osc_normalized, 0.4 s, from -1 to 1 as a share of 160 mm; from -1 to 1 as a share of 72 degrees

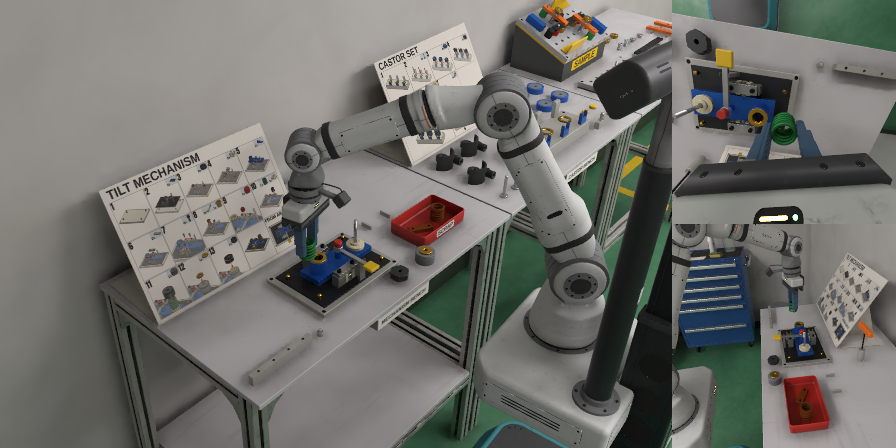R 522 297 143, 0 0 -100, -16 99 0, 34. Camera -321 1263 1081, 51 -64 -57, -78 -62 0

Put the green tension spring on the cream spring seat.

[0.007, -0.563, 0.171, -0.001, -0.001, -0.108, 0.57]
